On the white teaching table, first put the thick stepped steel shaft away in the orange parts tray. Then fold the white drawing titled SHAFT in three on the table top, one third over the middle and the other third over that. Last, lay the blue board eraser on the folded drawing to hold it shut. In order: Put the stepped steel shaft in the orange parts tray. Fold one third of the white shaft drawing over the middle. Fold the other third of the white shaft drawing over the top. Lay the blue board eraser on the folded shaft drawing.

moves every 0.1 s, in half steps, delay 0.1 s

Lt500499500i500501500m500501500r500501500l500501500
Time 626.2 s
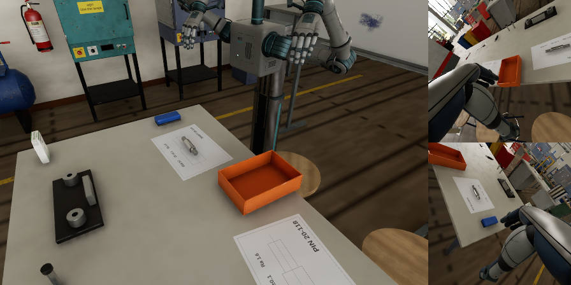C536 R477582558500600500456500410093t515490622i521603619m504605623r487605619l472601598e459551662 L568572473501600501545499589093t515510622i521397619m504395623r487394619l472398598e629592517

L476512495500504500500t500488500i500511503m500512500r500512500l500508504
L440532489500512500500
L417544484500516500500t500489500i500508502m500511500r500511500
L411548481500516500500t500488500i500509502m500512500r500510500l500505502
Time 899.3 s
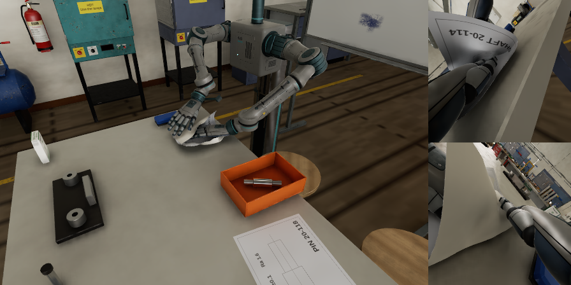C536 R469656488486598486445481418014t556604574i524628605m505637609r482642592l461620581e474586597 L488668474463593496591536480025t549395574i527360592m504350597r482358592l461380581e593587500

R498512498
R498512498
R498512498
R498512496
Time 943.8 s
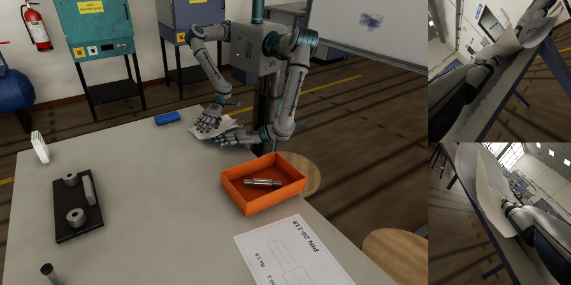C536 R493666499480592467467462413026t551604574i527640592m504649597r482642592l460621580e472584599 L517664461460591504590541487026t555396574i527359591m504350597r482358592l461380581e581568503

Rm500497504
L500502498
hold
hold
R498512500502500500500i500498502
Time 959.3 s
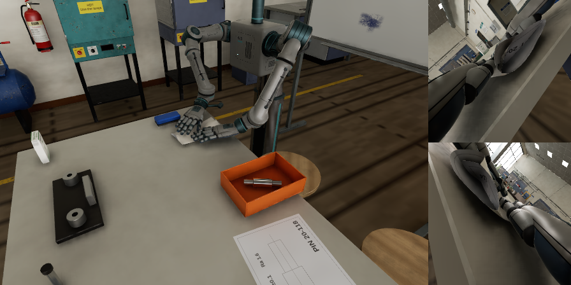C536 R472666494479592467468461414027t556604574i527640591m504651596r482642592l460621580e467586603 L496665469463593494593537504026t554396575i527360593m504350597r482359593l461380581e575563505

Ri500497504 L513492475490510497500t502500500i500500499
Ri500498503 L515494477488508495500e492492506
L515502481490504496500e492494504
R498510500 L511506487492502496500
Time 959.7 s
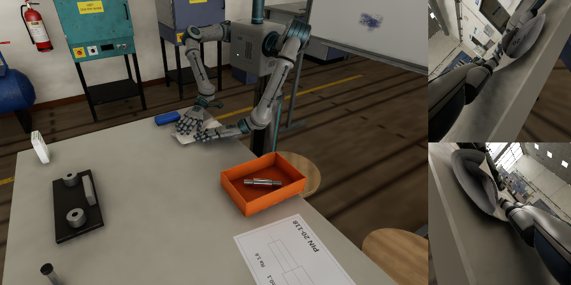C536 R472666494479592466468461414027t556604574i527640592m504651596r482642592l460621580e467586603 L499663464465593489594535494026t556397575i527360592m504350597r482359593l461380581e574562506

Ri500499502 L506512492i500500501
L502516496
L500520498
R498508500 L500520498
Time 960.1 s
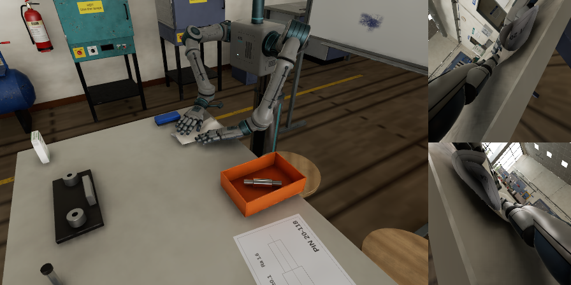C536 R472666494479592466467461414027t555604574i526640592m504651596r482642592l460621580e467587603 L501665463466593487594534493025t556395572i527360593m504350597r482359593l461380581e573562506

Ri501499500 L500516498498498498500t500502503i500500499
Rt499499502 Lt501502503
Rt498499502 Lt500502504
Rt497500502 L498512496498500496500t500504506
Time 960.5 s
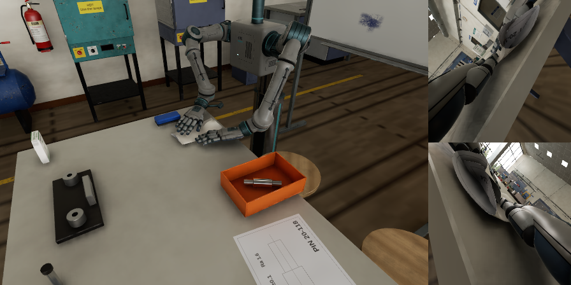C536 R472666494479592467467461414027t555604574i526640592m504651596r482642592l460621580e467586603 L501666463465593487594535493024t556394570i527360591m504350597r482359593l461380581e574564505

Rt496500502i502499500 Lt500504507i500500501
Rt496500502i502499500 Lt500504508
Lt499504508
Ri501497501 Lt499504508
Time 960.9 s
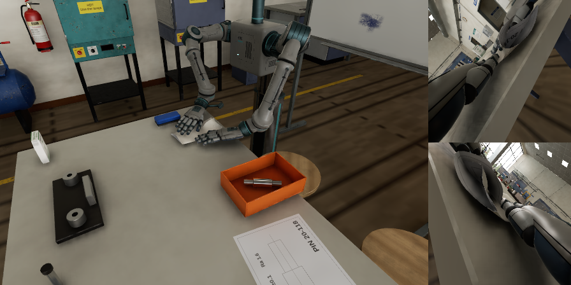C536 R472666494479592467467461414027t553604574i527641591m504651596r482642592l460621580e467586603 L500666463465593487594535493025t556395572i527359592m504350597r482359593l461380581e574564505

Ri501497502 Lt500504507
Rt497500502i500497503
R496500500i500497504 Lt500504507
R496492498 Lt500505507
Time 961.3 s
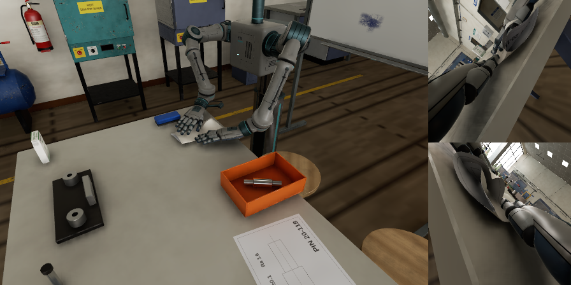C536 R472666494479592467467461414026t553604574i527640591m504651596r482642592l460621580e467586603 L500665464465593488593535493025t556395573i527360592m504350597r482359593l461380581e574564505

R498482496i500497505e498488504 Lt501505508
R502474494t502500499e498484506 Lt501506509
R502472492t505500499i499501499 Lt502506508
R502474492i500503496
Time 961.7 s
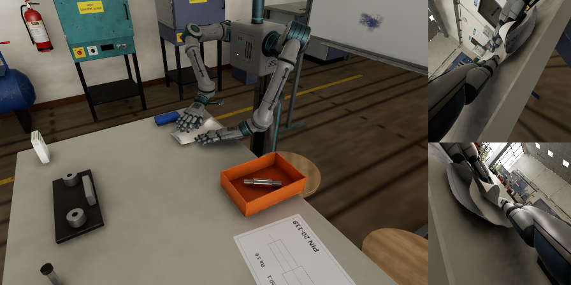C536 R473661494479592467467462413024t551604575i527637596m504651596r482642592l460621580e467584603 L500665463464593488593535493026t555395574i527360592m504350597r482359593l461380581e574564505

R500486494 Lt502507507
R498496496i500502498 Lt503506507
Lt503506507
Lt502505507
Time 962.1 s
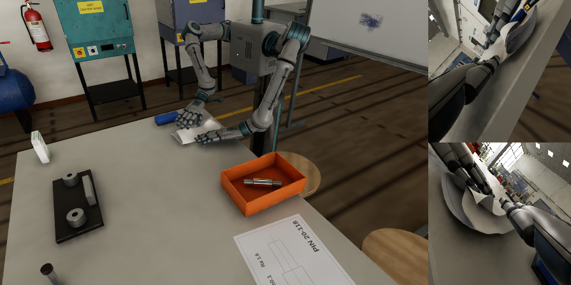C536 R473658494478592468467462413027t555604575i527640592m504651596r482642592l460621580e468581603 L500665463465593488593535493027t555396574i527360592m504350597r482359593l461380581e574564505

Lt503506507
hold
R500488498
R500462498
R494444498 Lt502505506
R486440499502502498500
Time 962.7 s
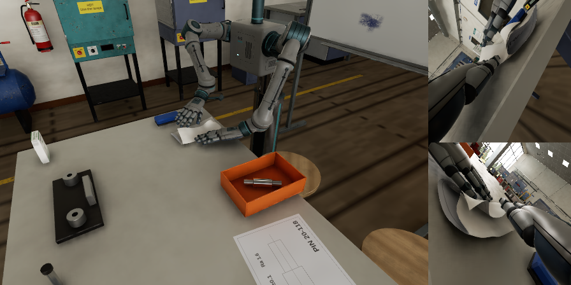C536 R473654494479592468467462413027t555604575i527640592m504651596r482642592l460621580e468578604 L500665463465593488593535493027t556397575i527360592m504350597r482359593l461380581e574564505

R476446503502510492500e495468518
R466454504505520486500e495478514 Lt501504506
R456464506505526482500
R448468507505526480500
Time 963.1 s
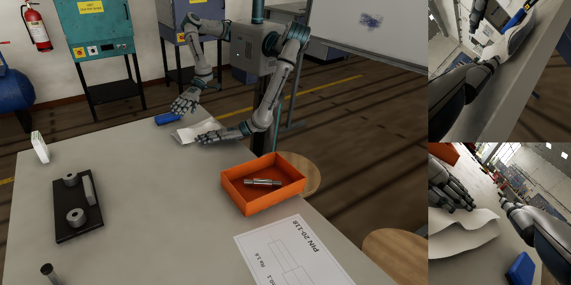C536 R468642495481594471459465416027t555604575i527640592m504651596r482642592l460621580e467571607 L500665463465593488594535493027t556397575i527359592m504350597r482359593l461380581e574564505

R445468509505526480500 Lt501504505
R445468509507528480500 Li500501500
R445470509507528480500 Lt501504504
R445472509505526480500 Li500501499
